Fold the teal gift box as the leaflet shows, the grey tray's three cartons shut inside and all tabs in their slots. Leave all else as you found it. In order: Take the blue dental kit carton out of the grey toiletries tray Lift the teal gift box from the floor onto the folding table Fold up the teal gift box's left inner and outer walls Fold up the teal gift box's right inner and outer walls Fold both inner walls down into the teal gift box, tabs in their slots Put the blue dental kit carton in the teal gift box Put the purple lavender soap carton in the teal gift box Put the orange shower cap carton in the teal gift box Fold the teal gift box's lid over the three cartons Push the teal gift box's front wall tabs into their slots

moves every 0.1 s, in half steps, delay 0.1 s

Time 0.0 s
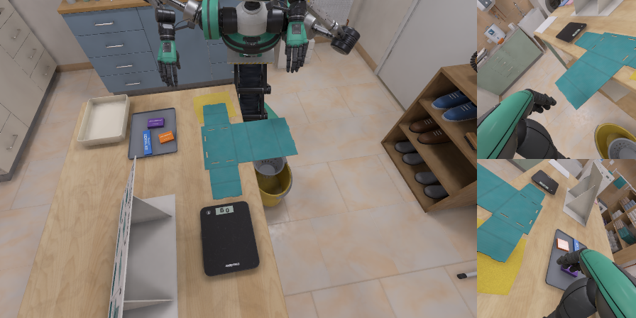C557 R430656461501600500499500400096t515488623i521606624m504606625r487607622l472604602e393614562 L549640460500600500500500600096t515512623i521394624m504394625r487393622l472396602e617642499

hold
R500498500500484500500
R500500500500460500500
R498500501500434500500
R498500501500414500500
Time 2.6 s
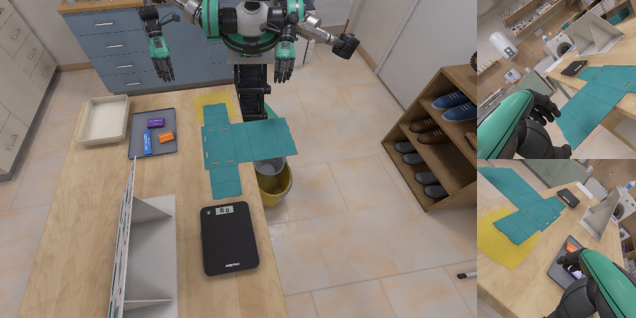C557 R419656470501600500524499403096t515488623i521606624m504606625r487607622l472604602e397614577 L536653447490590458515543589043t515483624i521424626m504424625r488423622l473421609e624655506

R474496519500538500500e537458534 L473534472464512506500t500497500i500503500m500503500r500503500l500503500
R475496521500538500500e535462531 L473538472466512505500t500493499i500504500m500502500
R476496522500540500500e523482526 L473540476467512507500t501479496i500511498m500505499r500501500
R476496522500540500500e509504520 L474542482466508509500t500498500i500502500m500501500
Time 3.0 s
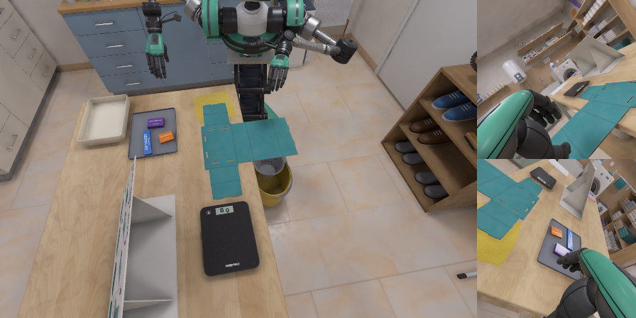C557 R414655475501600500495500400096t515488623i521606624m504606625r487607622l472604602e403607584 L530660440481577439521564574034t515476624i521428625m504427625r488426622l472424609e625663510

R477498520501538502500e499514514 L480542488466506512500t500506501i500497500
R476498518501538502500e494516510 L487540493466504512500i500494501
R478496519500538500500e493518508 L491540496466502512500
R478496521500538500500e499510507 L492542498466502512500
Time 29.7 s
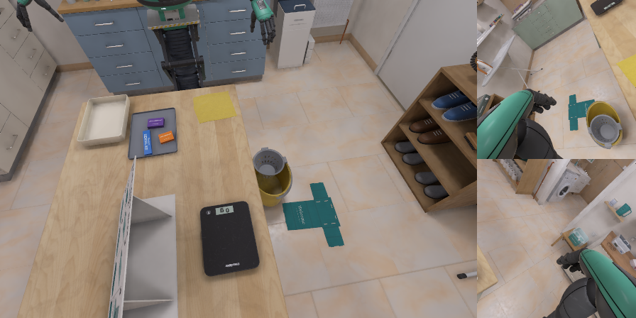C557 R305611484500600499418500443096t515488623i521606624m504606625r487607622l472604602e281579569 L521639505499600500449499586096t515512623i521394624m504394625r487393621l472397603e531597609

Re489552476
Re493544479
Re495538482
Re498532480
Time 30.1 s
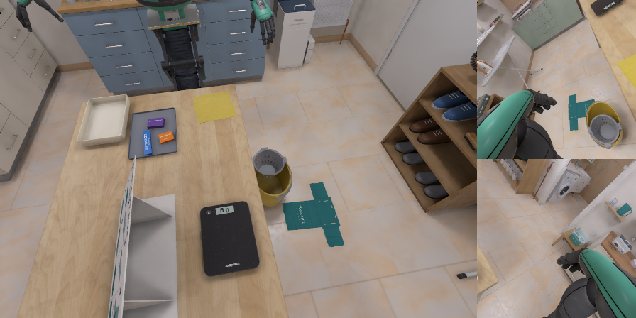C557 R305611484500600499418500443096t515488623i521606624m504606625r487607622l472604602e279589565 L521639505499600500449499586096t515512623i521394624m504394625r487393621l472397603e531596609

Re498528485
Re499522487
Re499522487
hold
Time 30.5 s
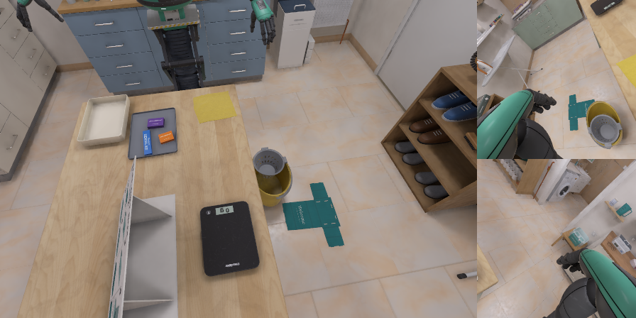C557 R305611484500600499418500443096t515488623i521606624m504606625r487607622l472604602e279594562 L521639505499600500449500586096t515512623i521394624m504394625r487393621l472397603e531596609

Re498516492
hold
Re500514491
hold
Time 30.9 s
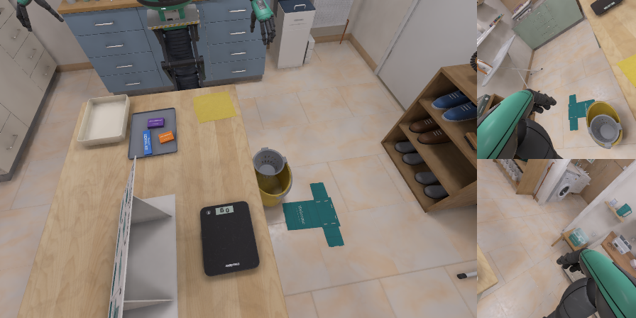C557 R305611484500600499418500443096t515488623i521606624m504606625r487607622l472604602e279597560 L521639505499600500449500586096t515512623i521394624m504394625r487393621l472397603e531597609

hold
hold
hold
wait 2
B503501502
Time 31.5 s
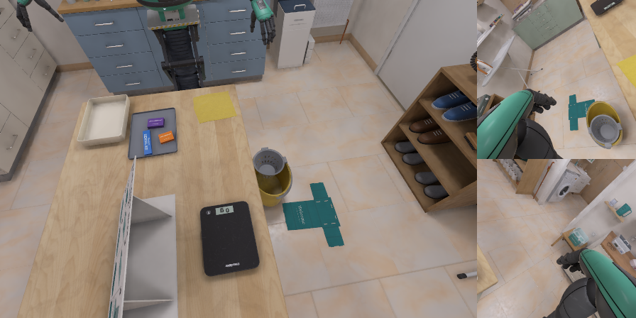C557 R305611484500600499418500443096t515488623i521606624m504606625r487607622l472604602e279597560 L521639505499600500449500586096t515512623i521394624m504394625r487393621l472397603e531597609

B509505505
B517509508
B524513511
B529516514
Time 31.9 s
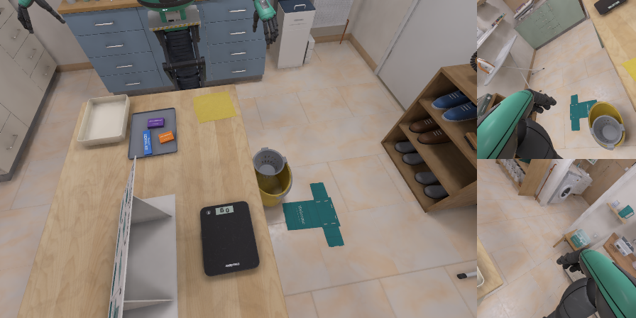C557 R314611474500600499419500441096t515488623i521606624m504606625r487607622l472604602e284597552 L529639502500600500446500584096t515512623i521394624m504394625r487393621l472397603e535597607

B534519516
B539521518
B541523520
B542524521
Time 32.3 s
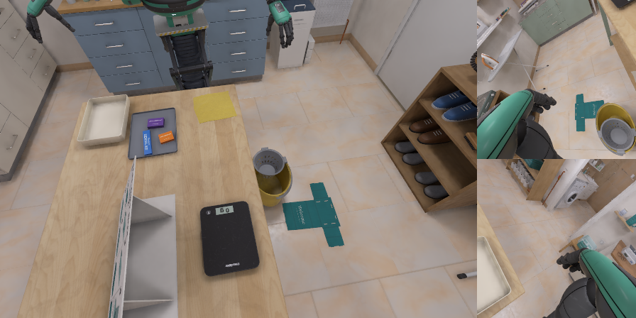C557 R330611458500600499422500437096t515488623i521606624m504606625r487607622l472604602e299597532 L544639495499600500443500582096t515512623i521394624m504394625r487393621l472397603e547597600

B543524520
B543523520
B540522519
B536520517
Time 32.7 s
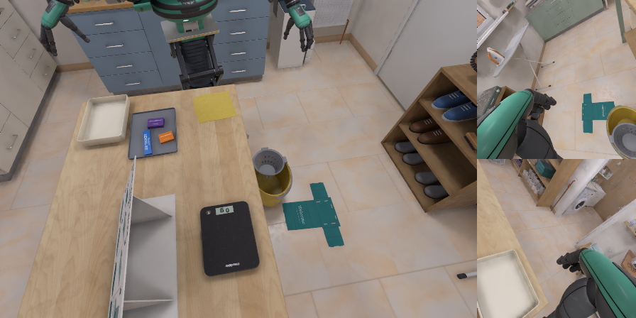C557 R353611438500600500426500433096t515488623i521606624m504606625r487607622l472604602e317597511 L564639488499600500438499578096t515512623i521394624m504394625r487393621l472397603e560597594

B532517515
B526514513
B519511510
B512507506
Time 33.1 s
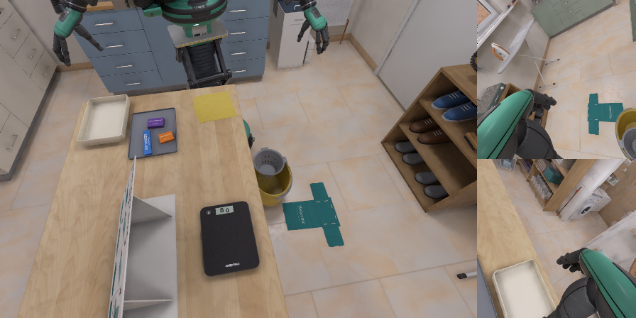C557 R368611427500600500429500430096t515488623i521606624m504606625r487607622l472604602e328597498 L576639485499600500435499576096t515512623i521394624m504394625r487393621l472397603e568597590

hold
hold
hold
hold
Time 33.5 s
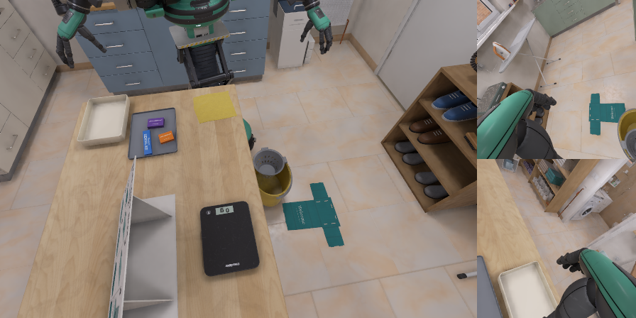C557 R369611426500600499429500430096t515488623i521606624m504606625r487607622l472604602e330597497 L577639485499600500434500576096t515512623i521394624m504394625r487393621l472397603e569597590

R504502495m500499500
R516520484500506500500t500506501i500494501m500494500r500494500l500496502
R527540471500510500500t500511501i500489501m500488500r500488500l500491504
R538558461500514500500t500512501i500488501m500488500r500488500
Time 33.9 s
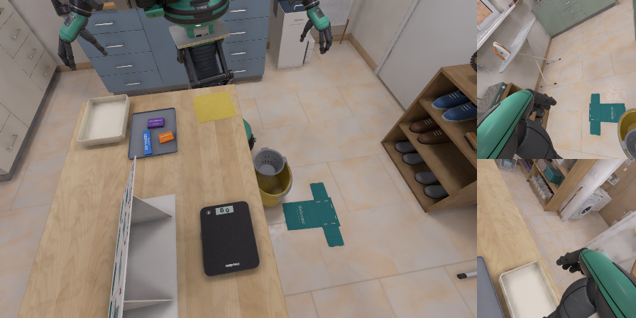C557 R372615423500600499426500432090t515494624i521599625m504600625r488600622l472600605e331597493 L578639485499600500434499576096t515512623i521394624m504394625r487393621l472397603e569597590

R545568453500518500500t500512500i500488500m500488500r500488500
R551576451500520500500t500512500i500489500m500488500r500488500l501495503
R554580452500520500500t500512500i500489500m500488500r500488500l501490503
R554580449497520499500t500505500i500499500m500499500r500494500l500490503
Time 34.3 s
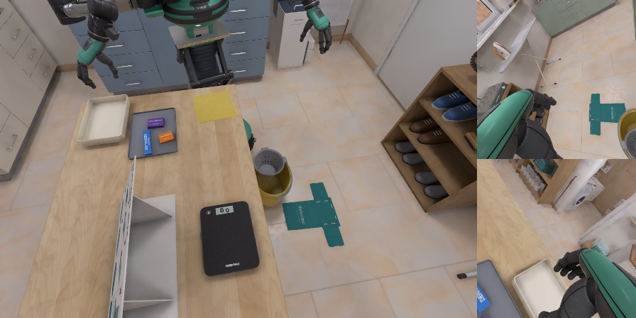C557 R382631413500600500418500443059t515509624i521584626m504584625r488584622l473591608e338599480 L577639485499600500435500576096t515512623i521394624m504394625r487393621l472397603e569597590

R553578448497520499500t501515499i500493500m500497500r500497500l500492501
R552578449498520501500t500502500i500498500m500498500r500499500
R550576450500520500500t500509499i500493499m500494499e559522445
R547578453499520498500t499495500i500501500m500498500e560522451
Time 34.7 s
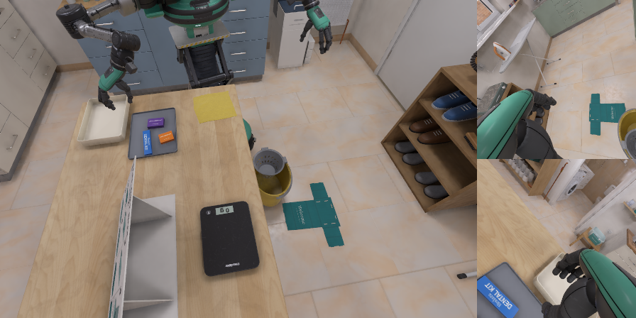C557 R393648402500600500410500456047t515517624i521579625m504581625r488581622l473583609e350605467 L577639485499600500434500576096t515512623i521394624m504394625r487393621l472397603e569597590

R542578456497518499500i500501500e559526458
R532582466498514501500e548532471
R520580478498508501500e537526480
R508570489499504498500
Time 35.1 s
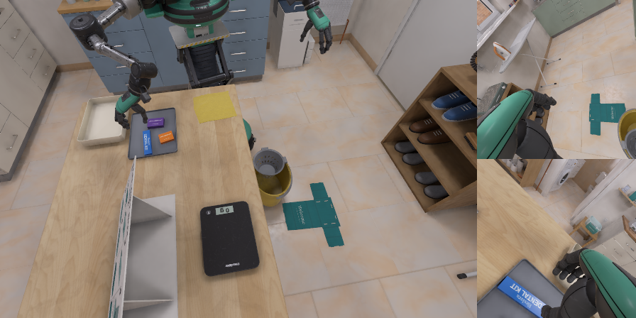C557 R400665394500600500406499466051t515514624i521580625m504580625r488581622l473583609e361610460 L577639485499600500435499576096t515512623i521394624m504394625r487393621l472397603e569597590

R498552496
R496530500
hold
hold
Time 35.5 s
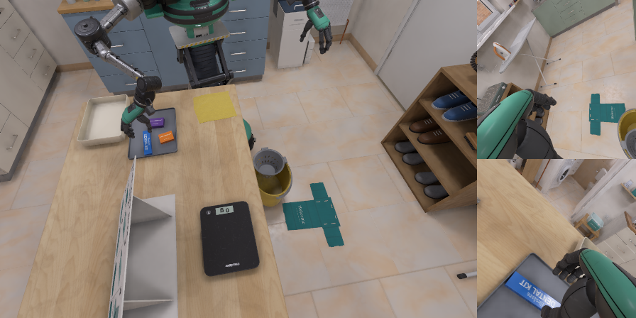C557 R400673394501600499406500467051t515513624i521580625m504580625r488581622l473583609e362613460 L577639485499600500435500576096t515512623i521394624m504394625r487393621l472397603e569597590

hold
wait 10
R502500499
hold
hold
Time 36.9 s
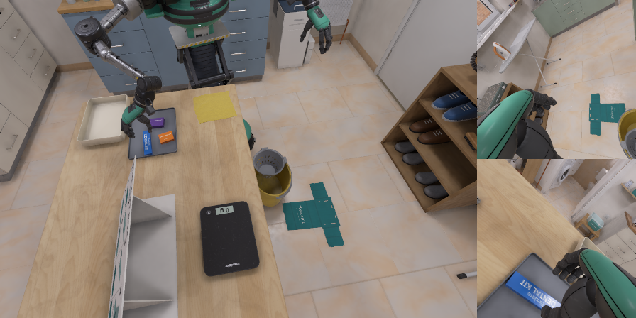C557 R400673394501600499406500467051t515513624i521580625m504580625r488581622l473583609e362613460 L577639485499600500435499576096t515512623i521394624m504394625r487393621l472397603e569597590

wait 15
R502516504500504500500
R503532505500508500500
R503544505500510500500
R502546504500508500500
